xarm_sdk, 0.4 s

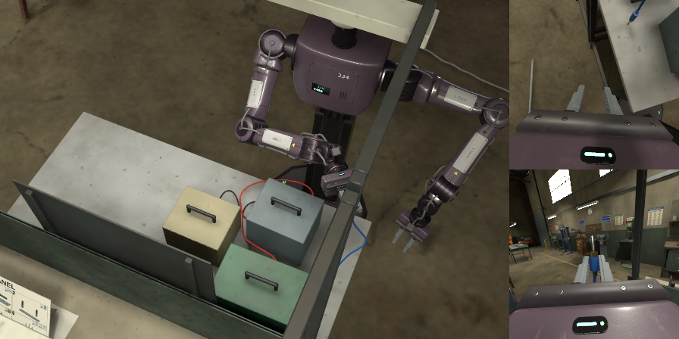R 602 202 586, 80 59 11, 60 -80 0, 17. L 432 386 156, 37 -18 -91, -42 -91 0, 35. Base. Camera 1442 221 2046, -50 -19 -85, -36 93 0
right.set_servo_cartesian([601.8, 202.4, 586.0, -1.8, -83.5, -141.5])
right.set_gripper_position(128)
left.set_servo_cartesian([431.8, 386.5, 155.5, 179.7, -24.1, -24.7])
left.set_gripper_position(271)
base.move(0.0, 0.0, 0.0)

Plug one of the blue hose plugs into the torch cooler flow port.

right.set_servo_cartesian([559.4, 201.0, 552.7, -157.4, -89.6, 13.6])
right.set_gripper_position(2)
left.set_servo_cartesian([431.6, 386.5, 155.3, 179.7, -24.1, -24.7])
base.move(0.2, 0.0, 0.0)
